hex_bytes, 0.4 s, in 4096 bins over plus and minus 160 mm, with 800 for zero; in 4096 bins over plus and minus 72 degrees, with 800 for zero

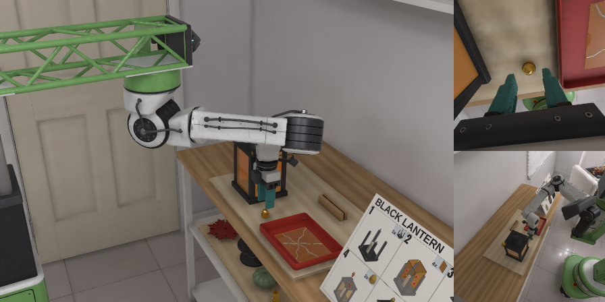R 118 873 1421, 0 100 0, 40 0 -92, 42. Base. Camera 949, 0 44 90, 100 1 0

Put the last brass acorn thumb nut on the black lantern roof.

7FB7ED9BF8008008009D0800800800
